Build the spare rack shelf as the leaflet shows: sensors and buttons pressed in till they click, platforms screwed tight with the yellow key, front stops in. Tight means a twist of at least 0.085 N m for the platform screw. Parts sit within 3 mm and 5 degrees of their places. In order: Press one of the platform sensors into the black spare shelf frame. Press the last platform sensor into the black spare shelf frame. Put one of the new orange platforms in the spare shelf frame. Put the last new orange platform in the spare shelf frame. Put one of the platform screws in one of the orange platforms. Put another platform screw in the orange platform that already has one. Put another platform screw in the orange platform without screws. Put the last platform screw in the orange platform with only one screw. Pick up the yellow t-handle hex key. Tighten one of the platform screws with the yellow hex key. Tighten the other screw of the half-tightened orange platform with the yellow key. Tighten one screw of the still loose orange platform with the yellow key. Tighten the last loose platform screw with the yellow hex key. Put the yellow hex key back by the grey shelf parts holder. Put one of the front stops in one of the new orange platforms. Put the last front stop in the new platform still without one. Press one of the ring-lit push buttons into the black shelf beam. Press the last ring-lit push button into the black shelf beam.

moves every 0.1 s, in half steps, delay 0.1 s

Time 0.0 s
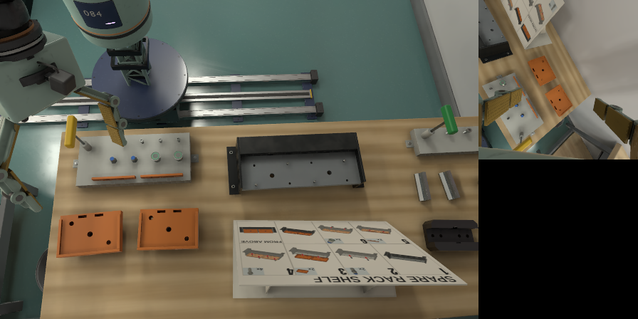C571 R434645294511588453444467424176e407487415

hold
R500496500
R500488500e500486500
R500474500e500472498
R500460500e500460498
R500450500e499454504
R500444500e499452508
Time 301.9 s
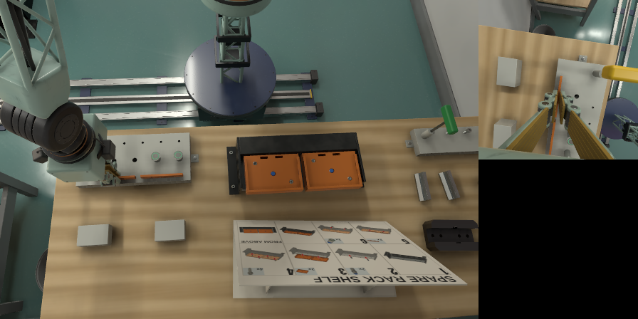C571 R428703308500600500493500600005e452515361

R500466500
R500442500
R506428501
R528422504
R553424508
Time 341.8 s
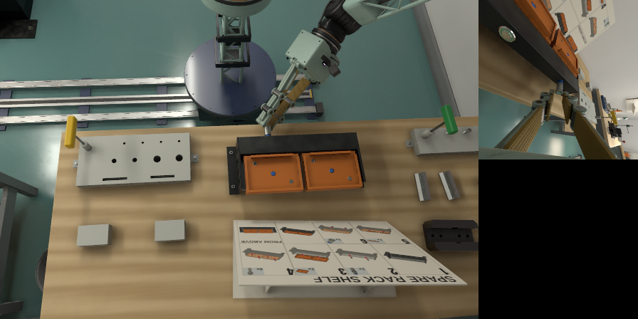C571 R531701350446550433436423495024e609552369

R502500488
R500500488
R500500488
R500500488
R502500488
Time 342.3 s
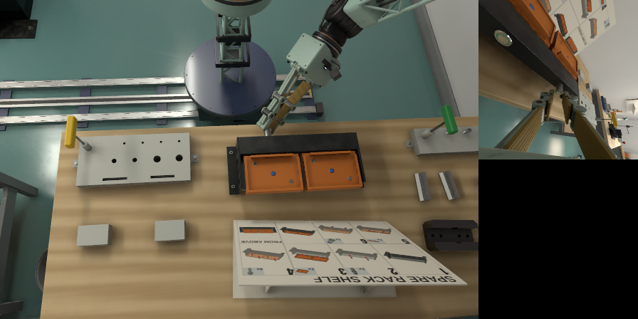C571 R531701347446550433436423495024e607550368

R502500488
R502500488
R501500490
R501500494
hold
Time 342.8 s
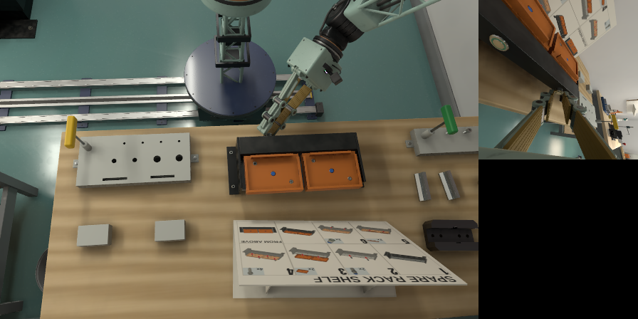C571 R532701344446550433436423495024e605549366

hold
R500500500500500500514
R500500500500500500507
hold
hold
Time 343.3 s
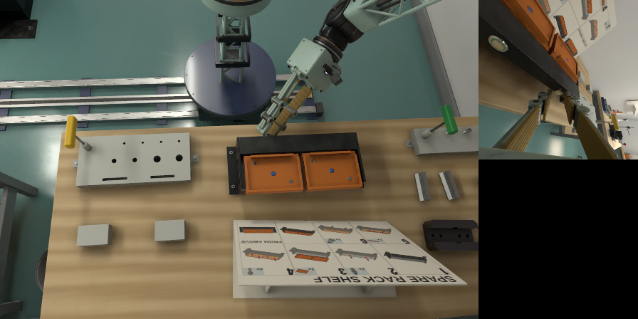C571 R532701344446550433436424495038e605549366

hold
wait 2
R500500502
hold
R501500510500500500505
R499500518500500500469
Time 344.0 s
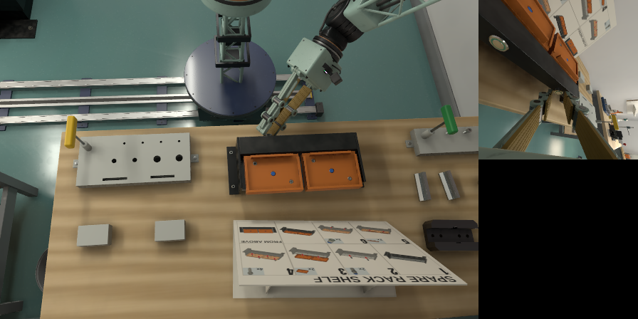C571 R532701344446550432436424495031e605549366

R500502516
R497504506
hold
hold
hold
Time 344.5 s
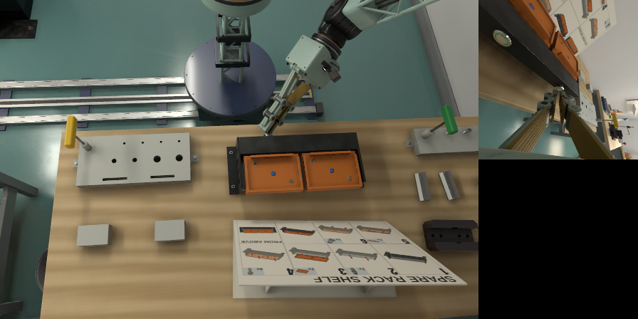C571 R531701347446550432436424495000e606551367

hold
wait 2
R500500498
R501500494
R501500492
R499500490
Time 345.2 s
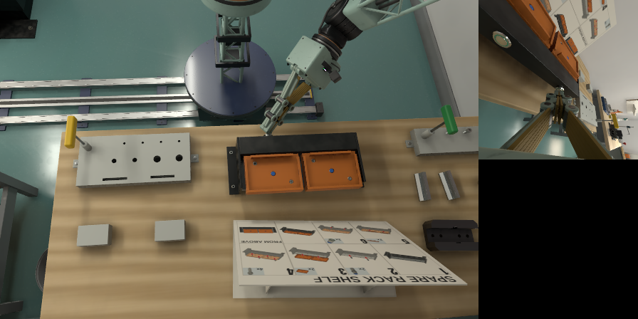C571 R532701346446550432436424495000e606550367

R499500490
R501500490
R501500490
R501500490
R501500490
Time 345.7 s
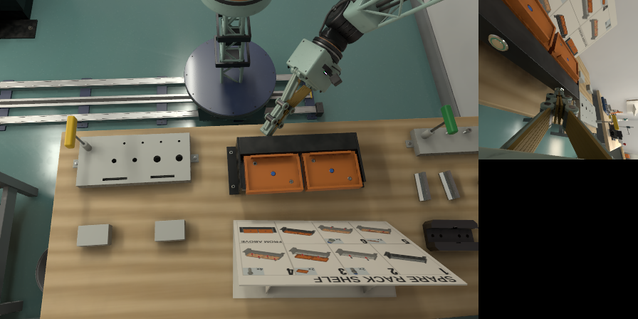C571 R532701344445550433436423495000e604549366

hold
hold
R500500500
R501500506498500500507
R500496514
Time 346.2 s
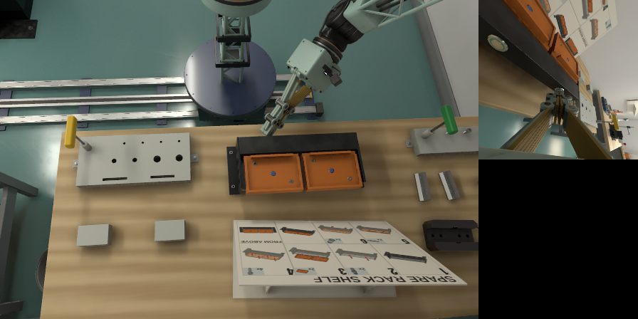C571 R532701344446550433436424495000e604549366

R499490520500500502518
R499480522
R499470520500500500526
R497456518
R496444516500502500532
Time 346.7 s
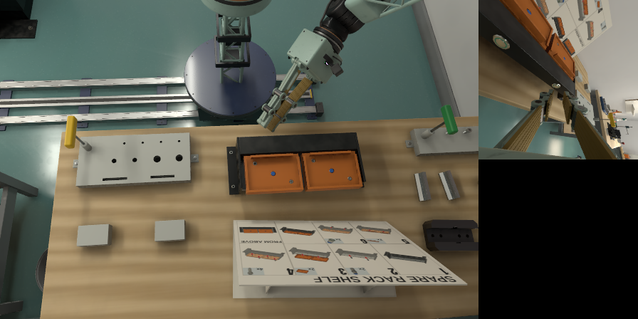C571 R532696349446550432436424495034e607547369

R499436510
R499434504500502502532
R500434500
R500436500500502502522
R500446500
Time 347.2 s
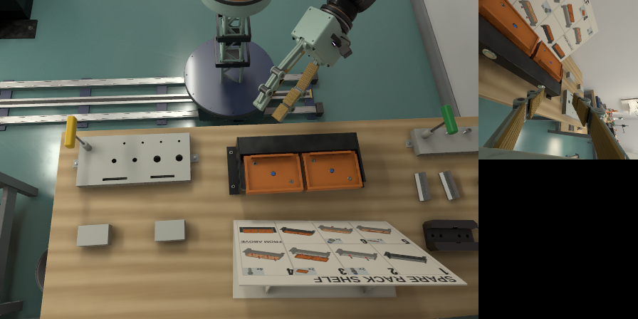C571 R531680351446550433436424495082e604529375

R500460498
R500478498
hold
hold
R500502500
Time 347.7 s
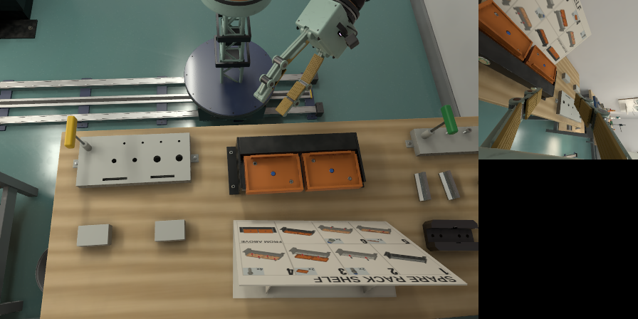C571 R531672350445550433436423495090e600518380

hold
hold
hold
hold
hold
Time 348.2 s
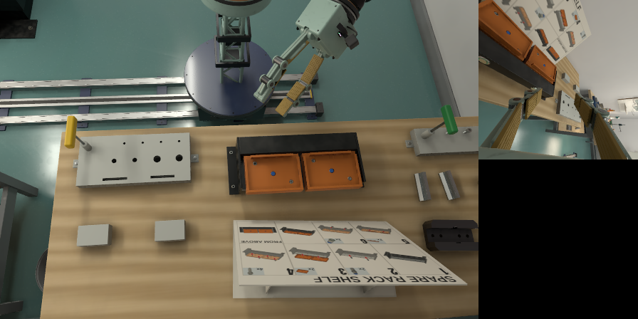C571 R531673351445550433436423496090e601518380

hold
hold
hold
hold
hold
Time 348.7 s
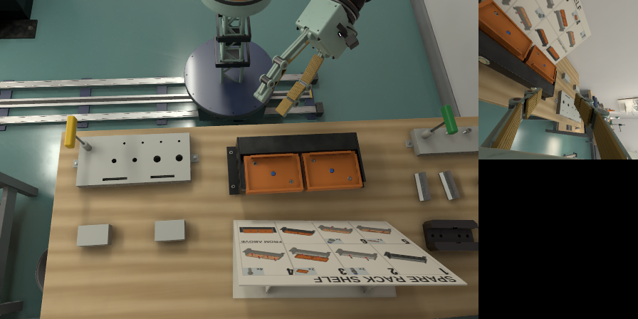C571 R531673350445550433436423496090e601518380

done
